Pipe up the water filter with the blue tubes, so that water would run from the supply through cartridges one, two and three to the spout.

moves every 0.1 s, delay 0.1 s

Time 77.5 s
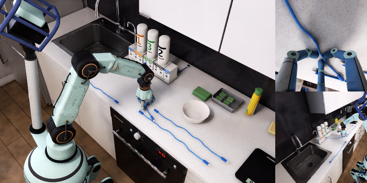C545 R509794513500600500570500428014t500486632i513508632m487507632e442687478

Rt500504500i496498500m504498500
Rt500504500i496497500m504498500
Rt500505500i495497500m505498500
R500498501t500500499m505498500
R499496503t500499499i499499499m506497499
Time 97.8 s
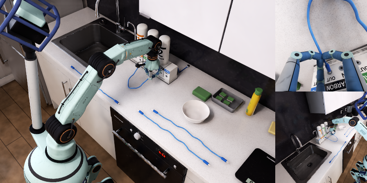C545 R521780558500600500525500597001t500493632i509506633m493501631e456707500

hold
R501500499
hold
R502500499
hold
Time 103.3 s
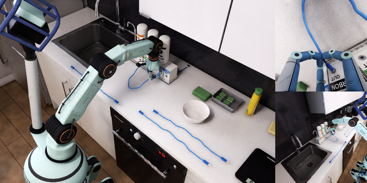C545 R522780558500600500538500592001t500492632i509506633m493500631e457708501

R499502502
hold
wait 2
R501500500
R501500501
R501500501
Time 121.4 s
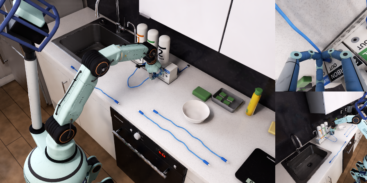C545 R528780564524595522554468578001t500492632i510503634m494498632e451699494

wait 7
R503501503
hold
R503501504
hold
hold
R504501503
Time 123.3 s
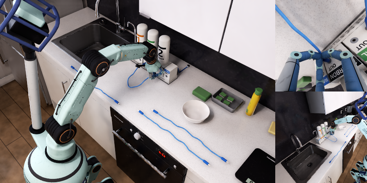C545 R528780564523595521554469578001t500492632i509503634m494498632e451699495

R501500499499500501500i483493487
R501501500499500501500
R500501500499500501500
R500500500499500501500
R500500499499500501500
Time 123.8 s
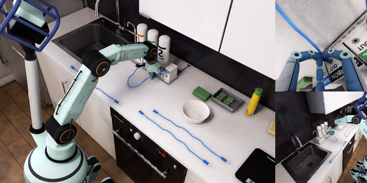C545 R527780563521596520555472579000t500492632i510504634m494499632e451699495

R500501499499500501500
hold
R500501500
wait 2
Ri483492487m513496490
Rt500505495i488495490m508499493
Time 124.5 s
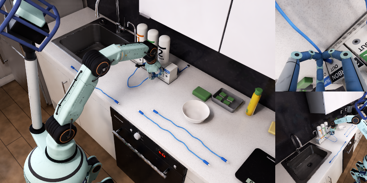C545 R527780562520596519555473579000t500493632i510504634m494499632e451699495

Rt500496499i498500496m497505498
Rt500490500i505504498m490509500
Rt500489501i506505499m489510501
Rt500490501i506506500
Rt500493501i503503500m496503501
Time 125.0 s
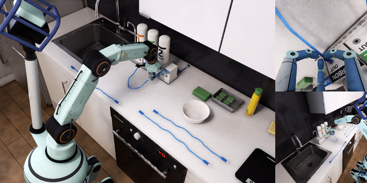C545 R527780563520596519555473579019t500482632i515509632m485508632e451699495

Ri501501501m499501501
hold
R500500500501501499500t500499501
R500501500502501498500t500500501
R500501499503501498500t500501501
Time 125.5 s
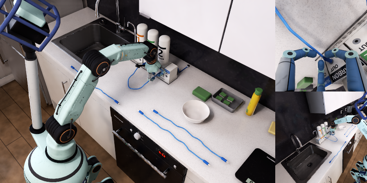C545 R527780563522596520555471578023t500479633i516510633m484509633e451699494

R500502499504502497500
R500502500506502496500t500501501
R500502500506502495500t500501500
R500502500506502496500t500502500
R500502500505502496500
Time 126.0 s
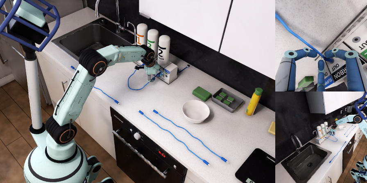C545 R527781563529591528555460573022t500480633i516510633m484509633e448695491

R500502500504502497500
R500501500503501498500t500502499
hold
R501501500
hold
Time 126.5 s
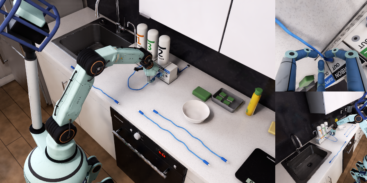C545 R528782562532589532555455570021t500482633i516510633m484509633e446694490

hold
Rt500505500i495497500m505498500
hold
R501501501t500501499i499499499m501499499
Rt500505497i494496496m506496496
Rt500500499i499499499m500499499
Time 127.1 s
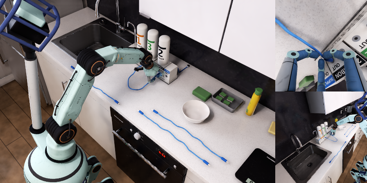C545 R528782562532589532555455570013t500484632i512507632m488507632e447694490

Rt500504498i495497497m505497497
Rt500506496i491495494m508496495
R501501501t500509495i489493492m510494493
R502501502t500507496i491494493m507496495
Rt500505498i492495495m506497497
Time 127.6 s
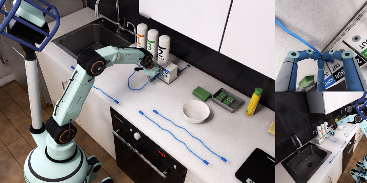C545 R528782563532589532555455570006t500487631i509505631m492504629e447694490

R503500502i493496496m505498498
Rt500504499i495497497m503499499
R503500502t500503499i496498498m502500500
R503500503t500503499i497499498m501501501
Rt500502499i497500499m500502501
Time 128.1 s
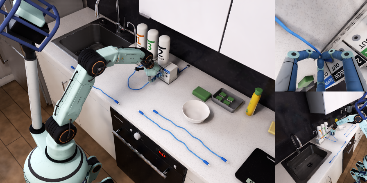C545 R529782563532589531555455570006t500486633i510504632m492503629e447695491

Ri498500499m499502502
Rt500502499i498501500m499503502
hold
R502501502i499501500
Rt500502499m498503503
R503501503
hold
R504501503t500502499m498504503
R504500504
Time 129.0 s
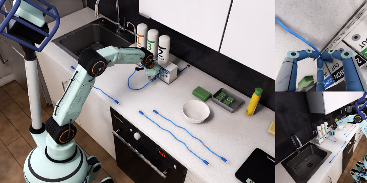C545 R529782564532589531555455570007t500485633i510504632m492501629e448695491

R504500504
R504501505
R504501505
R504501505
hold
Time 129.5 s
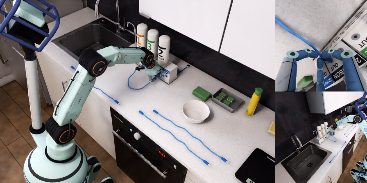C545 R530782564532589531555455570010t500483634i511503632m490503631e448696491

hold
Ri498501500m502501500
Rt500505498i497501499m502501499
hold
R503501503
R504500503t500506498m503501499
R505500504i496501499
R505500504m504500499
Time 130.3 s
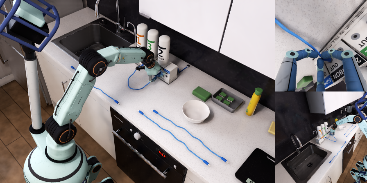C545 R530782564532589531555456571010t500483633i511503632m489504632e449696492

R505500504i496501499
R505500505m503501499
Ri496502499m502502499
hold
Rt500504498i497503500m501503500
hold
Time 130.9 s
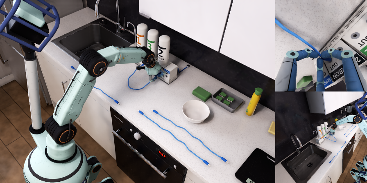C545 R530782565532589531555456571010t500483633i511502631m489502632e449696492

Rt500504499
hold
R504500504t500505499m502502500
R505499504i496503500
hold
R504499503i496503499
R504499503t500504499m501503500
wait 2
R502500503i496504499
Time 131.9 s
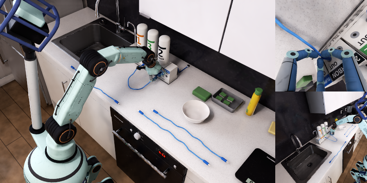C545 R531782565532590531555456571011t500484634i513501633m489504632e449696492

R500500501
R498500500
R497501499t500503499
R497501499
R497501499
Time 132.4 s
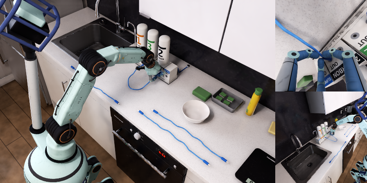C545 R530782564532589532555455570010t500487632i512505634m490506632e448695491

hold
hold
hold
Rt500501499i494498496m503498498
Rt500505497i490495493m507496495
Rt500508495i486492489m511494491
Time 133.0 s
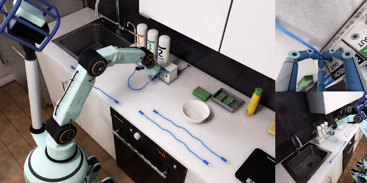C545 R529782564532589532555455570006t500489631i511506633m493504631e448695491

Rt500508495i485492488m510494492
hold
R499500499t500508496
R499500498
R498500498
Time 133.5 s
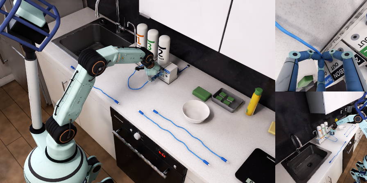C545 R529782563532589532555455570004t500490631i510507633m493504630e447695490

Ri485491488m510494492
R498500498
hold
R498500498t500507495i485490487
Rm511493491
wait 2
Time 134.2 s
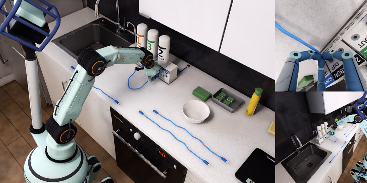C545 R529782563532589532555455570003t500492630i510507634m494505631e447694490

Rt500507496
Rt500505497i486491489m509494493
R499501500t500499499i494495493m501498497
R500500500t500492501i503500497m493503500
R500499499t500490502i506502498m490505501
R499495497t500489503i506503499m490505503
R497491496t500490504
R496486494500499500500t500493502i502501500
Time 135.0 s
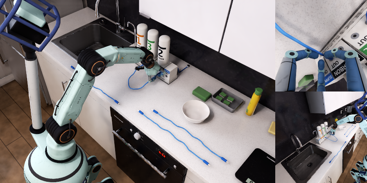C545 R528780562532589532555455570022t500481632i517510632m484509632e446693489

R495483490499496500500t500495501
R494483486498491501500i499500500
R494485483497487502500t500502500
R495488481497485502500t500504499
R495490481497484502500
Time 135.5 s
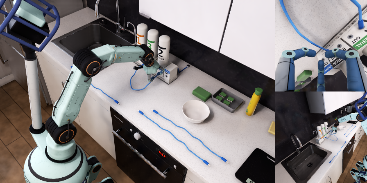C545 R525772555525591533542459581024t500478633i516510632m483509633e443689484

R495492481496484502500
R495494480496484502500t500501500
R496496479496484502500
R497497479497484502500
R497497480497484502500
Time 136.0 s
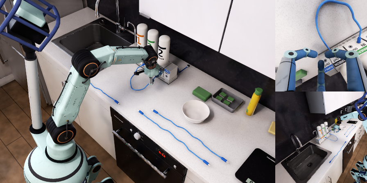C545 R522769544512594533517465592022t500481633i516510632m483509633e443688480

R496498480496484501500
R496500480496484500500
R496501481496484500500
R496502480495484499500
R496502478495484499500
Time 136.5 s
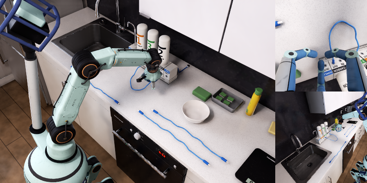C545 R520768533502596528488472595022t500481633i516510632m483509633e443687477

R497501477496484499500
R498502478496484499500
R497503478496484499500
R496503478496484499500
R496503479496484499500
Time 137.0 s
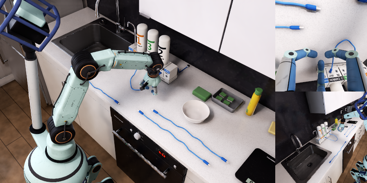C545 R517770520497598522459479589022t500481633i516510632m483509633e442686475

R496503479496484499500
R496504479496484499500
R496504479496484499500
R497504479496484499500
R497505480496484499500
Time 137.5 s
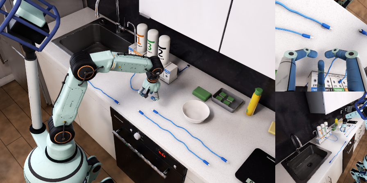C545 R515772509493599513434486574022t500481633i516510632m483509633e441685473

R497505481496484498500
R497504481496484498500
R496506483496484498500
R496509485497485498500
R496511485497484497500
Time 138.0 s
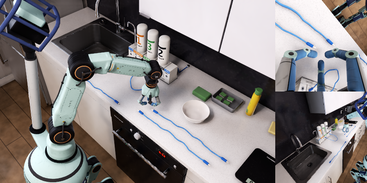C545 R513775499494600505415492551022t500481633i516510632m483509633e438684471

R497513485498484496500
R497515486498485497500
R497516487498486497500
R498514489498488497500
R498511492499491498500
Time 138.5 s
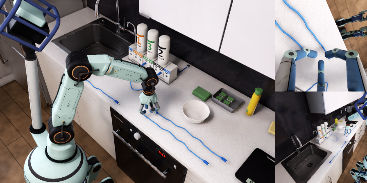C545 R512783491499600501404499527022t500481633i516510632m483509633e436683470

R499507495499495499500
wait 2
R500500500
hold
R500501500
R500503500
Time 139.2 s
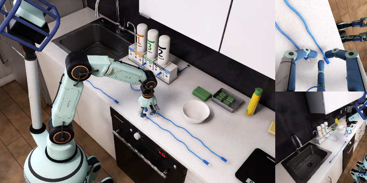C545 R512785490500600500403500522022t500481633i516510632m483509633e436683470

R500506500
R500508501
R500510501500499500500
R500511501
R501511501
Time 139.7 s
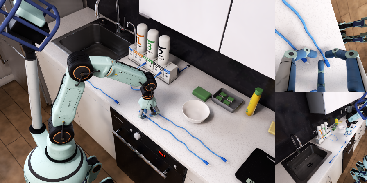C545 R512789490500600500402500521022t500481633i516510632m483509633e439684471

R501510501
R500509501
R500507500
R500504500
R500502500
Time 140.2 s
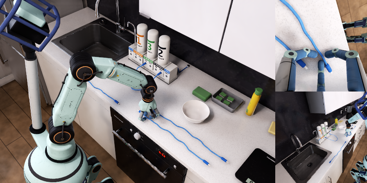C545 R512794491500600500402500521022t500481633i516510632m483509633e441685472

hold
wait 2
Rt500505500i496497500m504498500
hold
Rt500505500m504498500
Rt500504500i496498500m505498500
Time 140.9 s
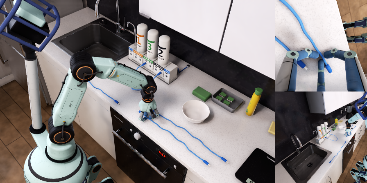C545 R512794491500600500402500522014t500485633i513507632m487508633e441685472

Rt500504500i496498500m504498500
Rt500504500i496498500m505497500
Rt500504500i496497500m505497500
Rt500505500i495497500
Rt500505500i494497499m506497499
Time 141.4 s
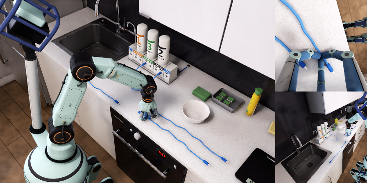C545 R512793491500600500402500521006t500490633i510505634m490505634e440685472

Rt500506499i498500498m502499498
Rt500503497i495497496m505497496
Rt500505496i492495494m508496494
hold
hold
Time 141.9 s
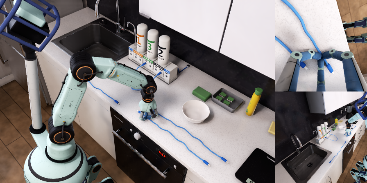C545 R512794491500600500402500521003t500492633i510506634m492504633e441685472

hold
hold
R500498500
R500495500
R500492500
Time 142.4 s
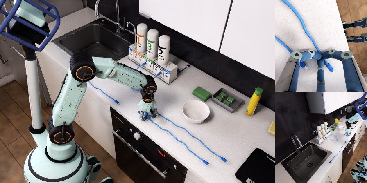C545 R512793491500600500402500521003t500492634i510506634m492504633e440685472

R499491501
R500491502
R500492502
R500495501
hold
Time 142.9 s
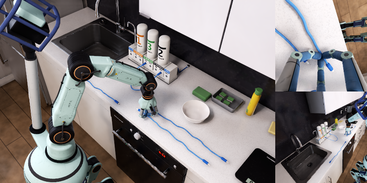C545 R512788491500600500402500521003t500492634i510506634m492504633e438684471

hold
hold
R497497504t500506496i491494494m508496495
R492494509500501500500t500509493i487492490m512494491
R486490515500502500500t500511492i484490487m515493488
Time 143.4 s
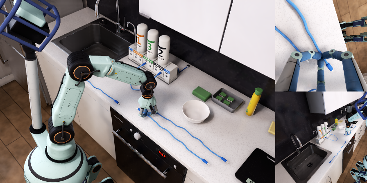C545 R510787493500600500402500522002t500492633i509506634m492503633e437683471

R482486520500502500500m515493488
R479483523500502500500t500511492i484490487
R476483525501503501500
R477485527501503501500
R479487528500503500500
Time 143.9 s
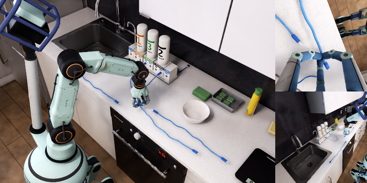C545 R499779506500600500404500527001t500493633i508506634m493501633e428680470

R479489529500506501500
R478490530501509501500
R478491532501512501500
R478492533501513501500
R477493534501513501500
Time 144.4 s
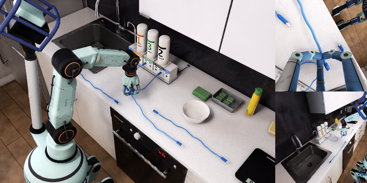C545 R487774523500600500410500543000t500493633i509506634m493501632e425680471

R477494533501513501500
R478495532501514501500
R480496529501514501500
R482497526501514501500
R485498523501514501500
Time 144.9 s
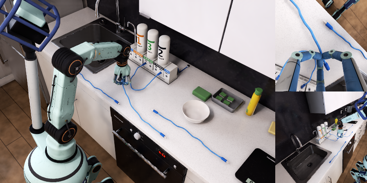C545 R476771540499600501424499565000t500493633i509506634m493501632e425680474

R487499521501514500500
R489500521501515500500
R491501520501516500500
R494502519501516501500
R496501519502516501500
